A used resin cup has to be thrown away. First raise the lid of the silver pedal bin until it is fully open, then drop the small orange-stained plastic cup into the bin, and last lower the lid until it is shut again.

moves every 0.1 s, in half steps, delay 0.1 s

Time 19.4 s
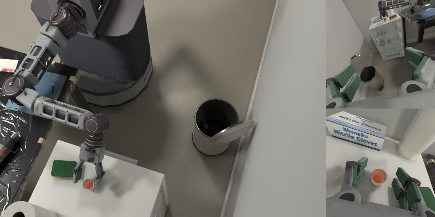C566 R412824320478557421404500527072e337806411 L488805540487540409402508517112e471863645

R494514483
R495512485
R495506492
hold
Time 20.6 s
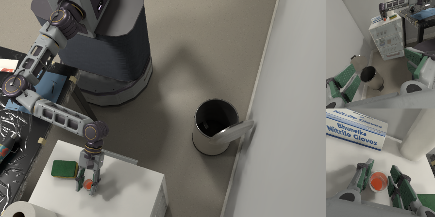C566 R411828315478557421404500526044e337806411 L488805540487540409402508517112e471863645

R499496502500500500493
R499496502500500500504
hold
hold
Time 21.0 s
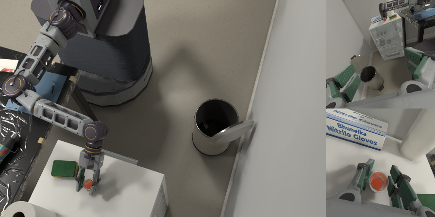C566 R411828315478558421404500526043e337806411 L488805540487540409402508517112e471863645

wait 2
R499476506
R503452511
R510434522
R520432533
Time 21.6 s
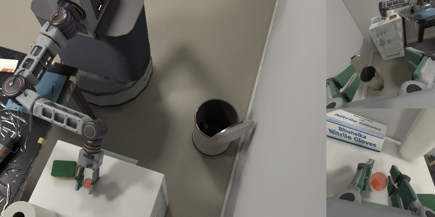C566 R411824316478558421404500526043e337806411 L488805540487540409402508517112e471863645

R536444549499490502500e512502496
R553462567501480503500e505506499
R563482577503476502504
R569492583503476502500
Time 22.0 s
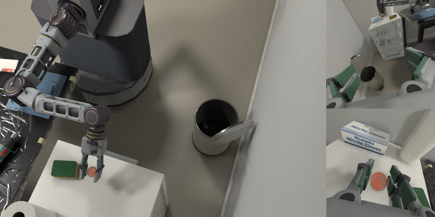C566 R419813326484557420402499519043e339806410 L488805540487540409402508517112e472863645

R572502583503474502500
R573506581504474500500
R574512579504476500500
R574516575503476502500
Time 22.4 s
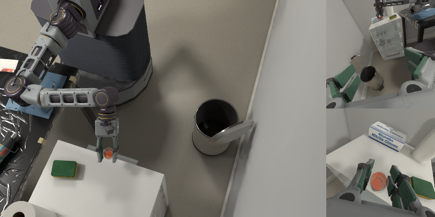C566 R433813341497559419400498502042e341805410 L488805540487540409402508517112e472863645

R578524572503476502500
R578530568503476502500
R580536564504476500500
R578538561504478500500
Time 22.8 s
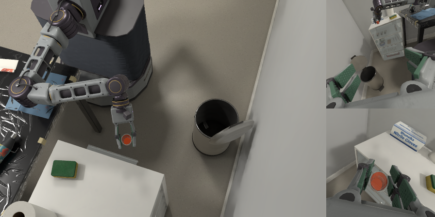C566 R452819359512561422402496482042e347803407 L488805540487540409402508517112e472863645

R581542560503478502500
R579544559503478502500
R577544558503478499500
R577544558503476499500e552490491 Le500498500
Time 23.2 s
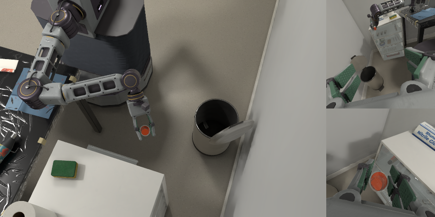C566 R470828371523563426406495467042e357802404 L488805540487540409402508517112e472863645

R577546555504476500500
R580546557504476500500
R577552558503478502500
R574550556502478501500
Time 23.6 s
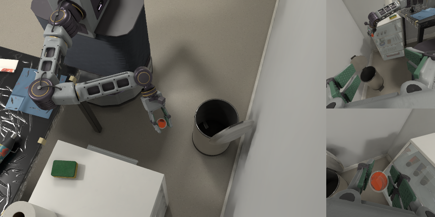C566 R487839383535565433413496451042e369800403 L488805540487540409402508517112e471863646

R575552557503476499500
R574552556503476499500
R572554555503478499500e566502507
R572554555503478502500e569502509
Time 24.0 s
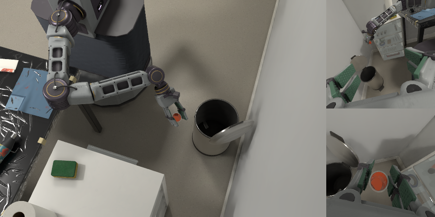C566 R502850394543567440421496439042e382801403 L488805540487540409402508517112e471863646

R572556555503476502500e567506512
R570558554503478499500
R569560553503478499500
R568560555504476500500
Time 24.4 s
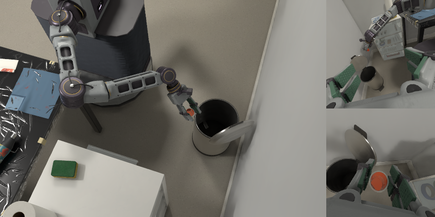C566 R520865407552569450433496426042e396802405 L488805540487540409402508517112e471863646

R567560552504476500500
R567560552503478499500
R565564548502478501500e563526531
R561570546502476501500e564524534
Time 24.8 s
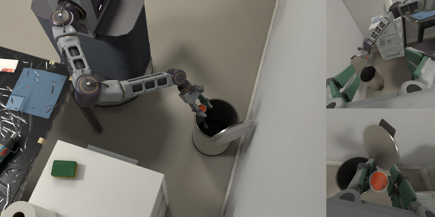C566 R535879418559571461447498415042e410808410 L488805540487540409402508517112e471863646

R556576538503476499500
R550582533503478499500
R541578525503486499500
R533578520
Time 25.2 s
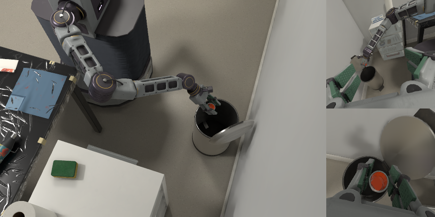C566 R548896427564572473462499408042e422814417 L488805540487540409402508517112e472863646

R528578512501498498500e542546544
R524582507e539546547
R518582501498500499500
R513584498
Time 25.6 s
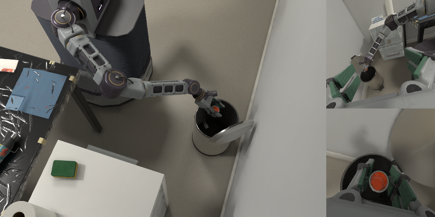C566 R555914430565572476465500406042e431824426 L488805540487540409402508517112e472863646

R510580495
R507576492
R504558493
R502536497
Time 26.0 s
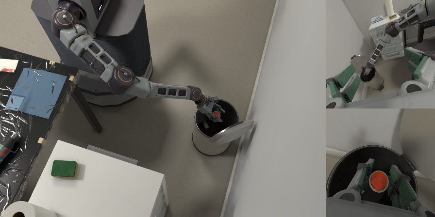C566 R558931430564572476465500406042e437836437 L488805540487540409402508517112e472863646

R500514496
R498502496
hold
hold
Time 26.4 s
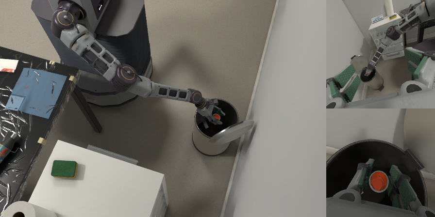C566 R559938430565572475465500406042e438840441 L488805540487540409402508517112e472863646

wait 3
R498496499
hold
hold
R497496501500500500524
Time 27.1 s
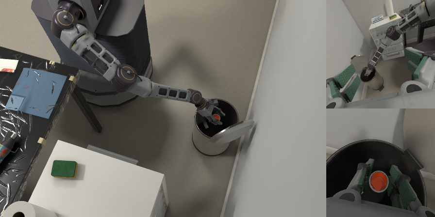C566 R558938429565572475465499406042e438840441 L488805540487540409402508517112e472863646

hold
hold
hold
R497492501
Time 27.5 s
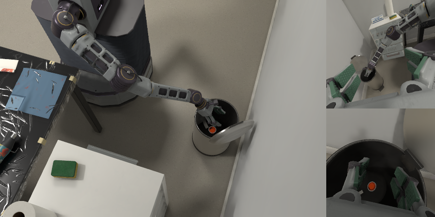C566 R558938429565572475465499406066e438840441 L488805540487540409402508517112e472863646

R495474501497498501500e500482488
R492452502495498501500e495466474
R490424505493496503500e488452458
R486406503491496504500e484442453
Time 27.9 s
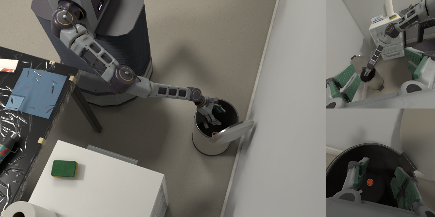C566 R557932429564572474466497406066e437836437 L488805540487540409402508517112e471863646

R490392494487494506500e486434457
R493390484481492508500e490434466
R498394473477490512500e499438478
R504392463471488513500e501438487
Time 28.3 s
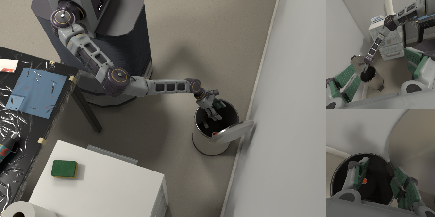C566 R555910428563571469471484406066e433822427 L488805540487540409402508517112e471863646

R508394456468486514500e502442492
R507396453468486514500e503446495
R506398450468488514500e505448499
R508398451468488514500
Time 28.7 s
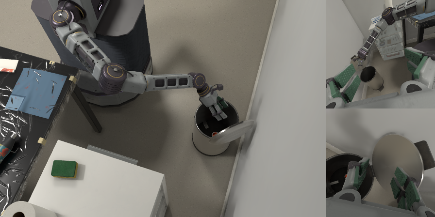C566 R557887418559569458483460410066e432809424 L488805540487540409402508517112e471863646

R507406457471490513500
R506414459475492511500
R503438472481494508500
R501460482488496504500
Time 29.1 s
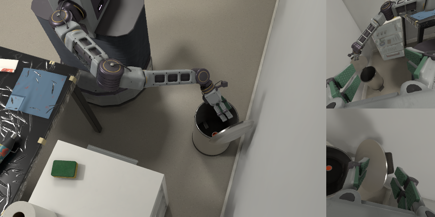C566 R558868408557565449493442419066e432799423 L488805540487540409402508517112e472863646

R501478491493498503500
R499490497
hold
hold
hold
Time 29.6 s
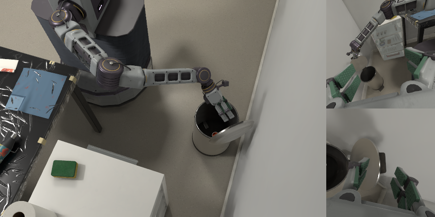C566 R559865407556564447496439421066e431797423 L488805540487540409402508517112e472863646

hold
hold
R499498502
hold
R499496502
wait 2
R510508492
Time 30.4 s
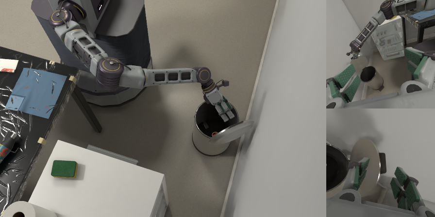C566 R559865407556564447496439421066e432797424 L488805540487540409402508517112e472863646

R521522480500500500490
R527532474
R529530475
R525526478
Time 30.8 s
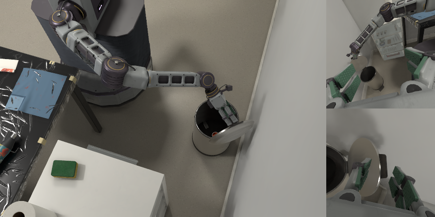C566 R564871403556564448496439421056e435800427 L488805540487540409402508517112e472863646

R521520480
R517516482
R515516486
R510508492
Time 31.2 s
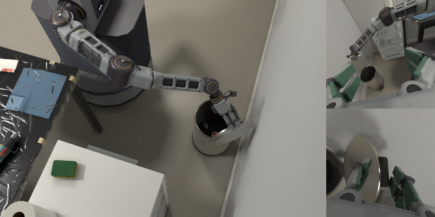C566 R569876398556564447496439421056e440806432 L488805540487540409402508517112e472863646

hold
R497494501
hold
R495496504500498500500
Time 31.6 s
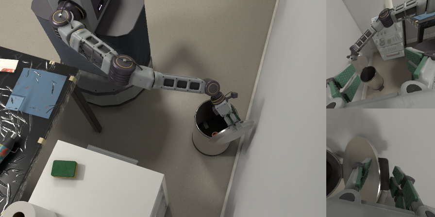C566 R570877398556564447496439421056e442808434 L488805540487540409402508517112e472863646

R490498520496494502500
R482502538492492505500e496484495
R477506554489490507500
R476510560488490509500
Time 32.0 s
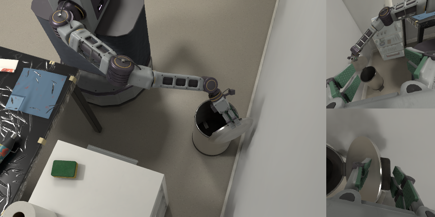C566 R567877403557563448501436423057e440805432 L488805540487540409402508517112e471863646

R474516566487490511500
R471518571486492512500
R468520572486494512500
R467524574486494512500
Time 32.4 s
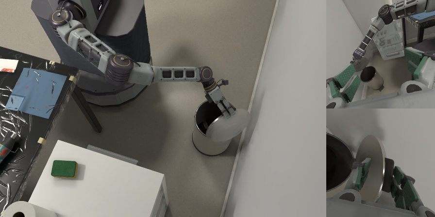C566 R561881417555562444511428431057e440803431 L488805540487540409402508517112e471863646

R468530572487496511500
R468536572488498512500
R469542568489498510500
R472546562489500510504
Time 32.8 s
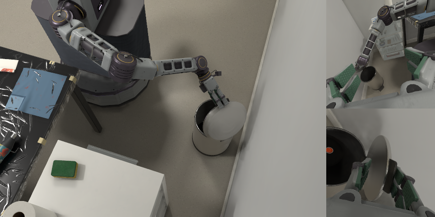C566 R555888433552561440519423439056e443803435 L488805540487540409402508517112e471863646

R473554556490500508500
R477560554490500508508e527532544
R478564545493502508500
R479564543493502508506
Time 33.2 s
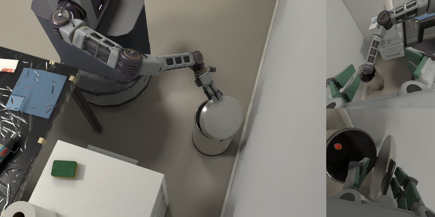C566 R550901445548560436524420445066e448809442 L488805540487540409402508517112e471863646

R477570538495502509500
R481570535496502507505
R484566527497502505500
R488560521498502503503
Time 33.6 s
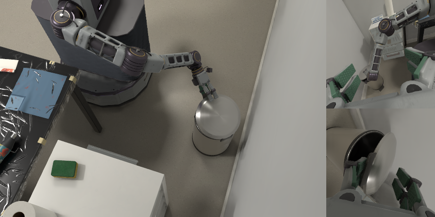C566 R546917453543560432528420447075e452819451 L488805540487540409402508517112e471863646

R490550513498502503500
R493540508500502504500
R498532503
R500528500
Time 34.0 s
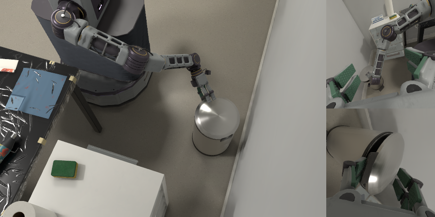C566 R545927455541560431529420448078e453828458 L488805540487540409402508517112e471863646

R498518499
R498508499
R498504499499500502500
R498506499
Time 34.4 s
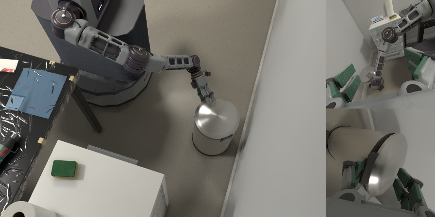C566 R545932455540560431529420447078e453832461 L488805540487540409402508517112e471863646

R498506499
R500504500
R500502500
R500504500
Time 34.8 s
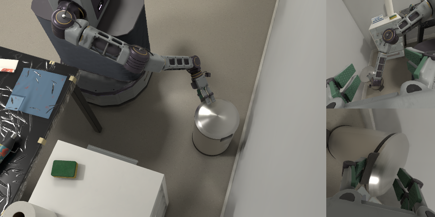C566 R545934455540560431530420448078e453834463 L488805540487540409402508517112e471863646

R498508499500498500500
R497510501
hold
hold
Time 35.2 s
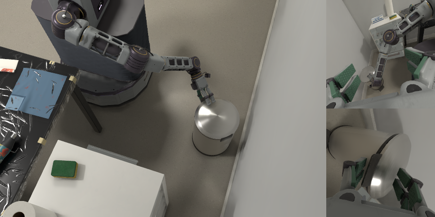C566 R545936455540560431531420448078e452835464 L488805540487540409402508517112e471863646

hold
hold
R498498499
R499498497
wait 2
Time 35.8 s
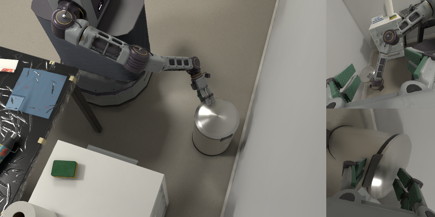C566 R545937455540560431531420448078e452836464 L488805540487540409402508517112e471863646

R498496499
hold
R497494501
R490486513
R485476526
R480466537
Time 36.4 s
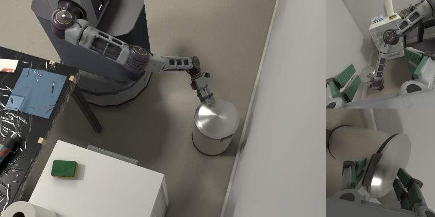C566 R544936456540560431530420448078e453834463 L488805540487540409402508517112e471863646

R479458539500500500534
R480444537
R481432531
R484428527500502500500e507452485
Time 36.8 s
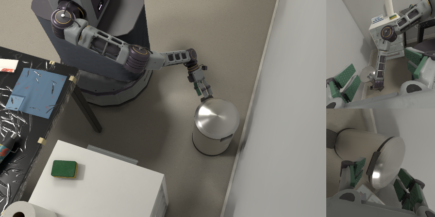C566 R540927464541560431531420448089e454827459 L488805541487540409402508517112e471863646

R486430524e508454491
R490444517
R492462509
R495480504
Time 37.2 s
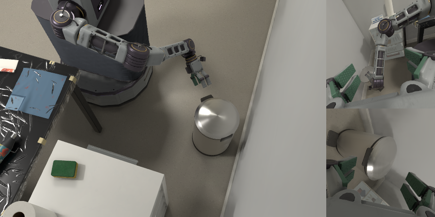C566 R537913470541560431530420448112e455817456 L488805541487540409402508517112e471863646

hold
hold
hold
hold
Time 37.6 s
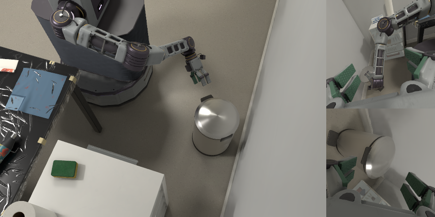C566 R537911470540560431530420448112e455816455 L488805540487540409402508517112e471863646

hold
hold
hold
hold
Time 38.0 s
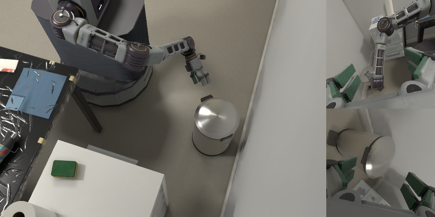C566 R537911470540560431530420448112e455816455 L488805540487540409402508517112e471863646

hold
hold
hold
hold
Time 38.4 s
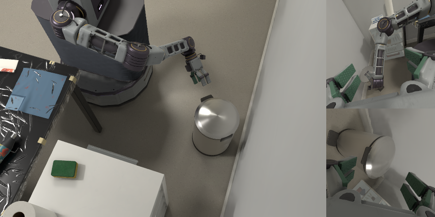C566 R537911470540560431530420448112e455816455 L488805540487540409402508517112e471863646

done
